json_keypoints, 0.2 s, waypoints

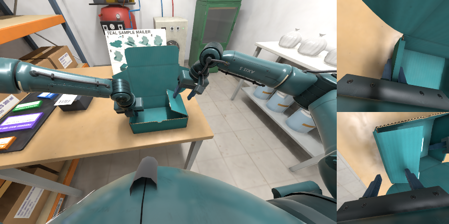R 504 -138 111, 23 30 -92, -3 95 30, 64. L 510 95 23, 37 0 -93, -1 -100 0, 9. Base. Camera 108 -12 433, 68 -11 -72, -15 -99 0
{"right": {"points": [476.0, -174.6, 221.7, 505.2, -178.4, 98.0, 502.4, -98.3, 123.4]}, "left": {"points": [465.2, 95.6, 134.3, 509.6, 80.9, 22.9, 509.9, 109.8, 22.9]}, "base": [0.0, 0.0, 0.000]}

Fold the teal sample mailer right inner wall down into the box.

{"right": {"points": [467.7, -154.0, 207.8, 505.3, -174.8, 87.5, 502.3, -88.7, 103.5]}, "left": {"points": [465.0, 94.5, 133.4, 509.7, 83.9, 22.1, 509.8, 104.4, 22.1]}, "base": [0.0, 0.1, 0.000]}
